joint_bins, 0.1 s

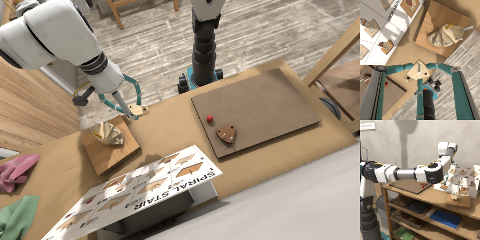R joints 106 68 -83 90 -85 103 4, 540 -380 164, 4 4 -100, -94 -33 -5, 41, tips 0 -28 199, 22 13 199, -24 14 199. Torso joints 260. Base. Camera 828 -222 621, -44 -2 -90, 16 98 -10

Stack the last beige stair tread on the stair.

127 130 129 121 126 128 137 38 128 128 128 128 128 128 128 128 128 128 128 128 128
